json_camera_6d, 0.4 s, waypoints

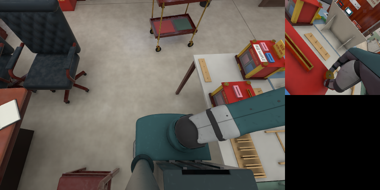R 721 117 728, 0 43 90, 97 -21 10, 10, tips 13 29 124, 16 65 125, 7 44 70. Base. Head 0 66. Camera 1716, 0 -41 -91
{"arm": {"position": [0.721, 0.117, 0.728], "rotation": [-0.231, -0.880, 0.414, 0.973, -0.208, 0.099], "gripper": 0.010, "thumb": [0.013, 0.029, 0.124], "index": [0.016, 0.065, 0.125], "middle": [0.007, 0.044, 0.070]}, "base": [0.000, 0.000, 0.000], "head": [-0.001, 1.151]}

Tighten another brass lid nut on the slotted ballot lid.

{"arm": {"position": [0.721, 0.117, 0.727], "rotation": [-0.229, -0.881, 0.413, 0.973, -0.207, 0.099], "gripper": 0.018, "thumb": [0.011, 0.024, 0.124], "index": [0.018, 0.070, 0.126], "middle": [0.007, 0.044, 0.069]}, "base": [0.000, 0.000, 0.000], "head": [-0.002, 1.150]}
